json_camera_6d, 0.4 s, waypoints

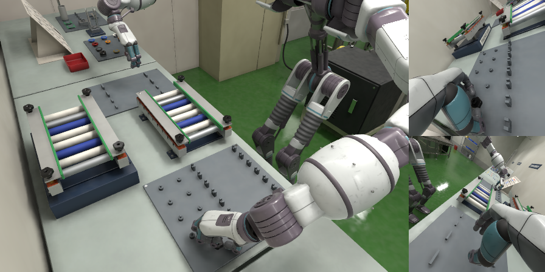R -332 -346 1306, 0 75 66, 53 56 -64, 52, tips 21 22 153, 34 94 155, 9 94 154. L 33 290 762, -4 75 66, 94 26 -24, 22, tips 24 -29 133, 25 -88 135, 9 -54 93. Base. Camera 723, 0 -76 -66
{"right": {"position": [-0.332, -0.346, 1.306], "rotation": [0.846, -0.347, 0.404, 0.532, 0.559, -0.636], "gripper": 0.052, "thumb": [0.021, 0.022, 0.153], "index": [0.034, 0.094, 0.155], "middle": [0.009, 0.094, 0.154]}, "left": {"position": [0.033, 0.290, 0.762], "rotation": [0.347, -0.613, 0.710, 0.937, 0.259, -0.235], "gripper": 0.022, "thumb": [0.024, -0.029, 0.133], "index": [0.025, -0.088, 0.135], "middle": [0.009, -0.054, 0.093]}, "base": [0.000, 0.000, 0.000]}

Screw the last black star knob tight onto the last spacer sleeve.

{"right": {"position": [-0.332, -0.345, 1.307], "rotation": [0.846, -0.347, 0.404, 0.532, 0.559, -0.636], "gripper": 0.052, "thumb": [0.021, 0.022, 0.153], "index": [0.034, 0.093, 0.155], "middle": [0.009, 0.093, 0.154]}, "left": {"position": [0.033, 0.295, 0.766], "rotation": [0.347, -0.613, 0.710, 0.937, 0.258, -0.235], "gripper": 0.022, "thumb": [0.024, -0.030, 0.133], "index": [0.025, -0.086, 0.135], "middle": [0.009, -0.054, 0.093]}, "base": [0.000, 0.000, 0.000]}
